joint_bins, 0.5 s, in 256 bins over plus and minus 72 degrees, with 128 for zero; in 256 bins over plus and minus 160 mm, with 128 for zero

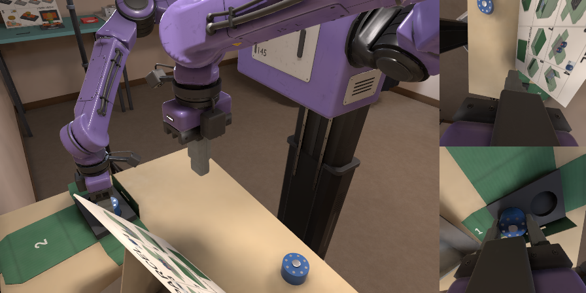R joints 92 11 48 68 -52 -63 73, 561 -93 50, 0 0 -100, -13 -99 0, 55. L joints 135 39 48 120 94 78 -41, 421 146 283, 0 0 -100, 99 15 0, 0. Torso joints 843. Base. Camera 601 490 589, -44 -69 -57, -85 53 1

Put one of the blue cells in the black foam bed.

125 126 127 124 128 130 126 131 128 128 128 128 128 128 128 1 128 128 128 128
